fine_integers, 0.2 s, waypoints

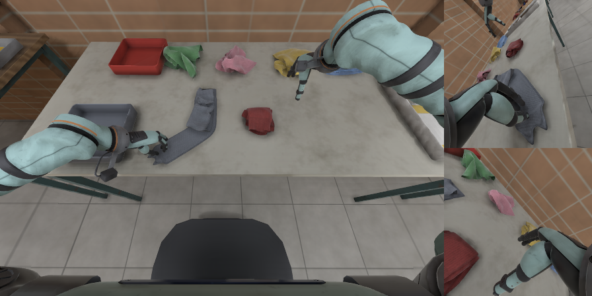R 569 -219 131, 0 0 -100, 100 0 0, 81, tips 13 -10 103, 18 89 104, 3 90 105. L 397 194 28, 3 -3 -100, -63 77 -4, 10, tips 13 -28 104, 18 -51 105, 3 -51 105. Base. Head 0 49. Camera 193 0 446, 46 0 -89, 0 -100 0
56934,-21884,13079,-22144,-22231,9,8060,1330,-1025,10328,1796,8900,10428,292,8972,10523,39719,19408,2840,-10499,29419,-617,1013,1272,-2820,10438,1767,-5074,10535,310,-5111,10521,0,0,0,3,8493

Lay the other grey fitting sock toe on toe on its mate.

56973,-21907,12993,-22262,-22294,35,8060,1326,-1067,10370,1789,8923,10442,299,8995,10519,39617,19412,2093,-10490,29388,-653,2612,1260,-2017,10478,1763,-5901,10561,309,-5913,10532,1,99,0,-2,8494
